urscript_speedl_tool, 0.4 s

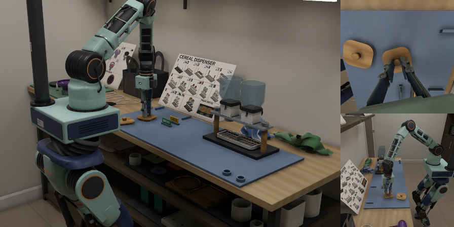R -107 623 1981, 1 100 0, 57 0 82, 21. Base. Camera 669, 0 30 95, 100 -1 0

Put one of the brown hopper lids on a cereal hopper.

speedl(in_tool([0.000, 0.000, -0.023, 0.00, 0.00, 0.00]), a=5)
rq_move(225)
set_base([0.000, 0.000, 0.000])
